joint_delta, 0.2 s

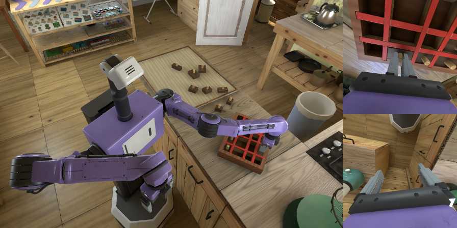R joints 170 31 41 106 4 -107 77, 392 -161 336, 0 0 -100, 0 100 0, 94. L joints 102 -12 -72 67 103 -97 -10, 582 454 76, 0 0 -100, -21 98 0, 14. Torso joints 760. Base. Camera 600 -337 1067, -42 50 -75, 77 64 0

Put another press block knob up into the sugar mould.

R499499500499500500500500 L493502502497501509497495 B500500500
